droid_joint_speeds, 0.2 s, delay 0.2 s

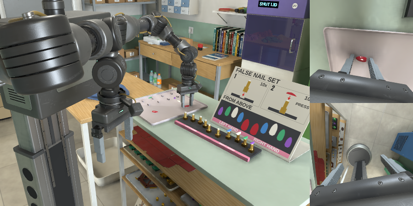R joints 103 20 -90 138 -84 12 -152, 362 -135 1097, 0 0 -100, 0 -100 0, 110. L joints 82 97 -121 92 -50 -1 -131, 224 685 866, 0 0 -100, -58 -81 0, 42. Torso joints 829. Base. Camera 754 -617 1489, -45 80 -40, 87 49 -1

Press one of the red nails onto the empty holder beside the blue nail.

[0.00, 0.00, 0.00, 0.00, 0.00, 0.00, 0.00, 0.00, 0.02, 0.04, 0.07, 0.03, -0.10, -0.01, -0.01, 0.77, 0.000, 0.000, 0.000, 0.00]
